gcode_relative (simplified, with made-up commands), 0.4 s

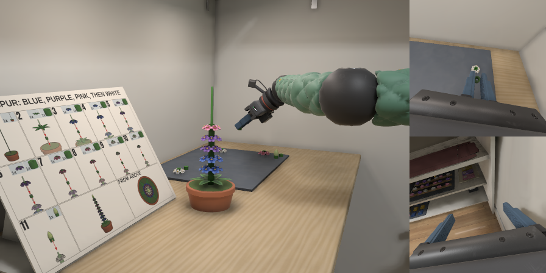R 454 -243 565, 84 0 -54, 0 -100 0, 110. L 1022 -83 875, 77 -7 -64, -9 -100 0, 13. Base. Camera 493 1173 1082, 46 -87 -18, -88 -47 1

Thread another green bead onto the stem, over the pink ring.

T1 G91 G1 X0.1 Y0.4 Z0.1
T2 G91 G1 X-34.9 Y78.3 Z34.3 A0.2 B-0.1 C5.0 S10.2
